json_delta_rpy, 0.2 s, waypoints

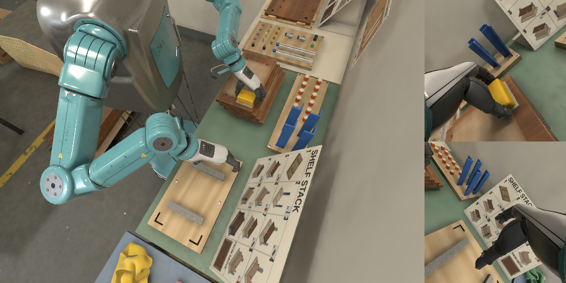R 344 -375 213, 0 0 -100, 100 0 0, 96, tips 15 -12 123, 21 106 124, 4 106 125. L 428 -49 118, 0 0 -100, -95 32 0, 64, tips 15 -3 126, 21 -81 126, 4 -82 126. Base. Camera 404 -595 808, -12 44 -89, 99 14 -6

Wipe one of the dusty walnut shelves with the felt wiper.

{"right": {"position": {"x": 0.2, "y": 0.1, "z": 0.0}}, "left": {"position": {"x": 4.8, "y": 15.8, "z": -2.0}, "rotation": {"roll": 0.2, "pitch": 0.3, "yaw": 0.2}, "grip": 0.51, "thumb": {"thumb_x": 1.2, "thumb_y": -21.4, "thumb_z": 0.1}, "index": {"index_x": 0.0, "index_y": 16.6, "index_z": -2.2}, "middle": {"middle_x": 0.1, "middle_y": 6.9, "middle_z": -0.7}}}
